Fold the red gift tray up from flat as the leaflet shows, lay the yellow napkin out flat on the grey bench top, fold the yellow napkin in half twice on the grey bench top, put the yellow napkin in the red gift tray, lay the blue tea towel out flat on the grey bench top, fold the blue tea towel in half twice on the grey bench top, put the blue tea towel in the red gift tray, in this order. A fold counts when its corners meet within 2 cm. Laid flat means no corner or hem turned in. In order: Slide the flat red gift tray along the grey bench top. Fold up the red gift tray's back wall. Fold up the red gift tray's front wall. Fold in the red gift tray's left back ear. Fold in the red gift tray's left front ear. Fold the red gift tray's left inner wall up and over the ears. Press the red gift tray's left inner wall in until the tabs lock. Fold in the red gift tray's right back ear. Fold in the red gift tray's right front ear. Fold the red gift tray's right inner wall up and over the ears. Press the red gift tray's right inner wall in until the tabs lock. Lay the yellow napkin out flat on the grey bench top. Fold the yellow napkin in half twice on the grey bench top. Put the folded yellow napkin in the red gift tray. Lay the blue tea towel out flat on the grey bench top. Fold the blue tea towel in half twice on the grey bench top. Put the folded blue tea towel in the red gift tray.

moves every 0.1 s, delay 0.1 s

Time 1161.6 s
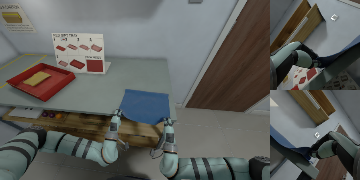C547 R539627311514538592505407537000t513531606i518542605m504543606e601604252 L480626322512543590493590458000t513468606i518456606m503458606e405597278 E508536

Rt502521492i498487494m500493496 Lt500489497i499507498m500503499
Rt502523491i497486494m500492496 Lt501480493i498512495m501507496
Lt502473490i497515493m501509495
hold
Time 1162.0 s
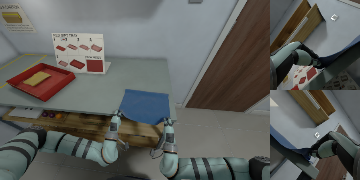C547 R539627311514538592505407537000t513531606i518541605m503542606e601604252 L480626322512543590493590458000t512467606i518458606m503459607e405597278 E508536

Ri497488494
hold
hold
hold
hold
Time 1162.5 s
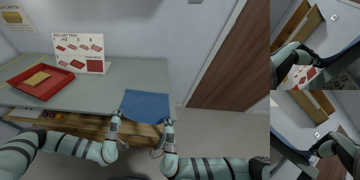C547 R539627311514538592504407537000t510537604i518539605m503539604e601604252 L480626322512543590493590458000t513466606i520458605m503460606e405597278 E508536

Rm501496498
hold
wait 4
R500494501499500500500 L500495500499501500500
R501489503497500500500 L501490502498501500500e499491507
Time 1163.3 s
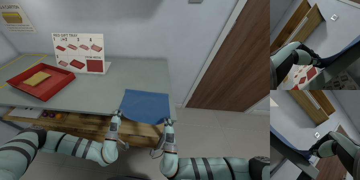C547 R539627311514538591504407538000t510537604i518539605m504539604e601604252 L480626322512543589493590457000t513466606i520458605m503460606e405597278 E508536

R502484506496500501500 L501484505497500501500
R502481508495500501500 L500481507496500501500
R502479509495500501500 L500479508495500500500
R502479509495500501500e506485511 L500479509495500500500
